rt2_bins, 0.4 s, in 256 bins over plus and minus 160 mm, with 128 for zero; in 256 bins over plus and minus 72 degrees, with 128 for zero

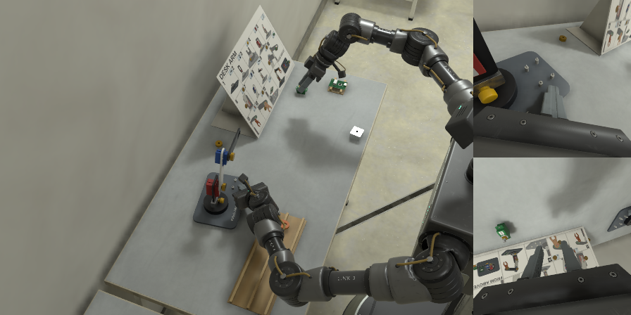R 670 -441 130, 43 35 -83, -27 93 25, 35. L 712 -5 25, 63 -53 -57, -64 -77 0, 0. Base. Camera 178 1030 1657, 29 -55 -78, -90 -43 -3

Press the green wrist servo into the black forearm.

0 132 64 104 105 136 118 174 128 128 128 128 128 128 253 128 128 128
